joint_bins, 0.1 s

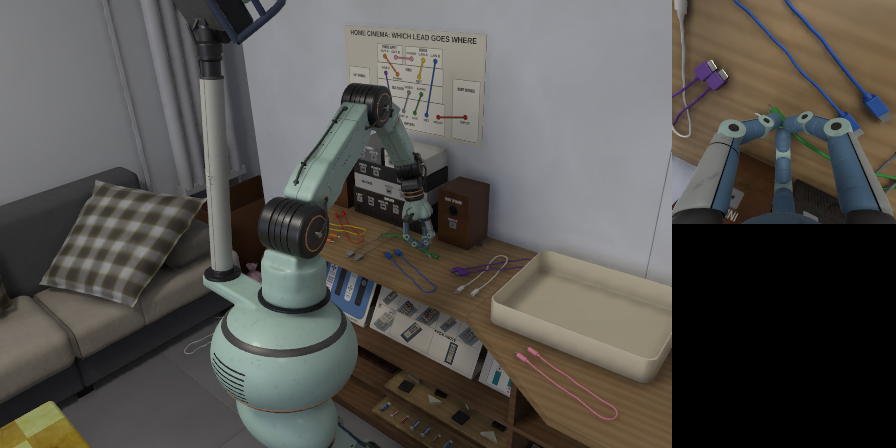R joints -12 48 87 -21 45 -53, 522 63 51, -4 -24 -97, 15 96 -24, 3, tips 0 -12 146, 8 3 139, -8 3 139. Torso joints 277. Base. Camera -716 -866 923, 61 65 -45, 70 -71 -7

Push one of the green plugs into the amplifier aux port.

127 126 127 127 131 127 0 128 128 128 128 128 128 128 128 128 128 128 128 128
